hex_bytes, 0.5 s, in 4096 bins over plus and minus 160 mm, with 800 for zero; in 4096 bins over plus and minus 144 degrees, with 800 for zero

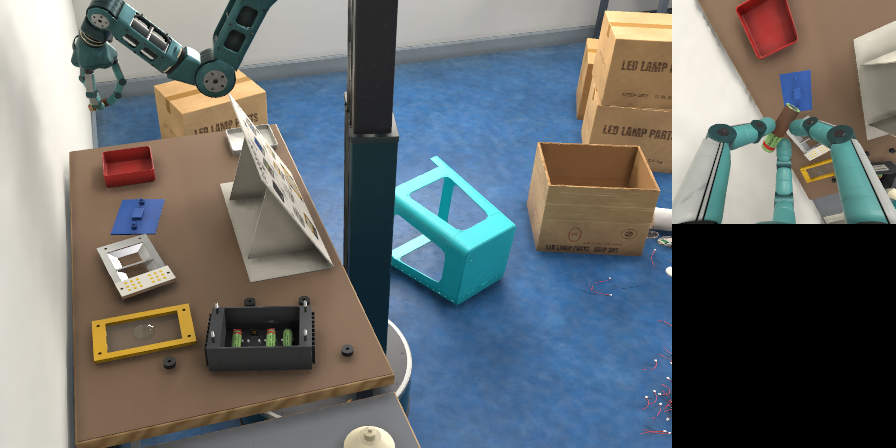R -535 815 1616, 0 100 0, 80 0 -60, 19, tips 0 -21 152, 14 8 150, -15 8 151. Base. Camera 1117, 0 58 81, 100 0 0

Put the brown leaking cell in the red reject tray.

A115EFBA87FE80283BF83800800800800800800800800800800800800
